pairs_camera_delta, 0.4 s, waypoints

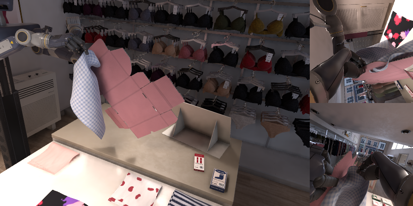R -313 -227 967, 70 53 47, 70 -45 -55, 0, tips 11 44 123, 21 41 122, 6 57 130, -10 43 56, -22 42 51. L -340 -237 1073, 71 71 -3, 36 -32 88, 0, tips 14 -39 125, 26 -49 125, 4 -53 124, -10 -43 56, -22 -42 51. Base. Camera 820, 7 -91 -41

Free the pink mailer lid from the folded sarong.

R: position x=-16 y=+52 z=+6 rotation rx=+3.3 ry=-2.8 rz=+6.1 thumb thumb_x=+6 thumb_y=+11 thumb_z=-4 index index_x=+0 index_y=-1 index_z=+0 middle middle_x=-1 middle_y=-16 middle_z=-8 ring ring_x=+0 ring_y=+0 ring_z=+0 little little_x=+0 little_y=+0 little_z=+0 | L: position x=+0 y=-1 z=+0 rotation rx=-0.1 ry=+0.1 rz=-0.4 thumb thumb_x=+5 thumb_y=-31 thumb_z=-15 index index_x=-6 index_y=+13 index_z=-6 middle middle_x=+0 middle_y=+12 middle_z=-7 ring ring_x=+0 ring_y=+0 ring_z=+0 little little_x=+0 little_y=+0 little_z=+0
